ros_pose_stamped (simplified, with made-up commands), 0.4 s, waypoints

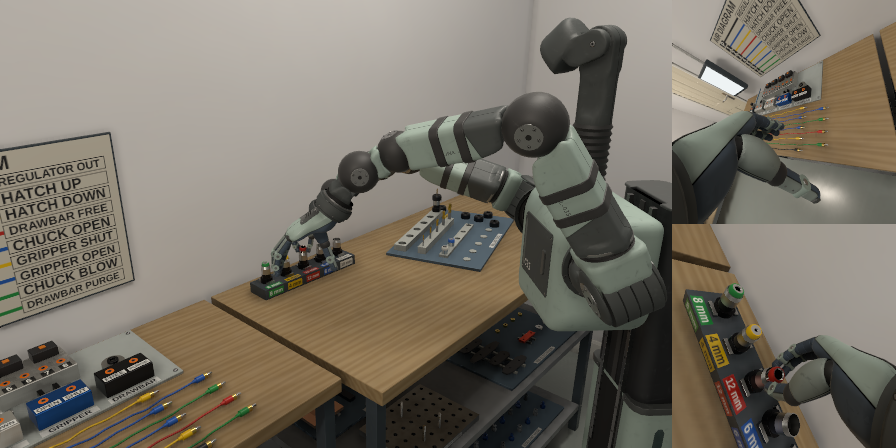R 615 -504 950, -1 0 -100, 91 -42 0, 17, tips 13 23 105, 21 53 106, 5 51 104, -9 36 47. L 570 72 1155, 0 0 -100, -100 0 0, 81, tips 13 10 103, 18 -89 104, 3 -89 105, -11 -90 102. Base. Camera 508 998 1579, 1 -94 -35, -100 0 -3
right_pose: {position: {x: 0.6152, y: -0.5042, z: 0.9504}, orientation: {x: -0.841, y: -0.541, z: 0.003, w: 0.001}}
right_gripper: {position: 0.0168}
right_thumb: {thumb_x: 0.0126, thumb_y: 0.0229, thumb_z: 0.1046}
right_index: {index_x: 0.0208, index_y: 0.0531, index_z: 0.1058}
right_middle: {middle_x: 0.0053, middle_y: 0.0513, middle_z: 0.1039}
right_ring: {ring_x: -0.0091, ring_y: 0.0364, ring_z: 0.0467}
left_pose: {position: {x: 0.5700, y: 0.0719, z: 1.1551}, orientation: {x: 0.707, y: -0.707, z: -0.001, w: 0.001}}
left_gripper: {position: 0.0806}
left_thumb: {thumb_x: 0.0126, thumb_y: 0.0103, thumb_z: 0.1033}
left_index: {index_x: 0.0178, index_y: -0.0890, index_z: 0.1043}
left_middle: {middle_x: 0.0034, middle_y: -0.0895, middle_z: 0.1053}
left_ring: {ring_x: -0.0106, ring_y: -0.0901, ring_z: 0.1021}
base: {forward: 0.0000, left: 0.0000, turn_left: 0.000}

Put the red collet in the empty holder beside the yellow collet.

right_pose: {position: {x: 0.6150, y: -0.5041, z: 0.9492}, orientation: {x: -0.841, y: -0.541, z: 0.003, w: 0.002}}
right_gripper: {position: 0.0345}
right_thumb: {thumb_x: 0.0125, thumb_y: 0.0167, thumb_z: 0.1046}
right_index: {index_x: 0.0204, index_y: 0.0622, index_z: 0.1048}
right_middle: {middle_x: 0.0052, middle_y: 0.0655, middle_z: 0.1057}
right_ring: {ring_x: -0.0081, ring_y: 0.0342, ring_z: 0.0519}
left_pose: {position: {x: 0.5702, y: 0.0718, z: 1.1551}, orientation: {x: 0.707, y: -0.707, z: 0.000, w: 0.001}}
base: {forward: -0.0001, left: -0.0001, turn_left: 0.000}
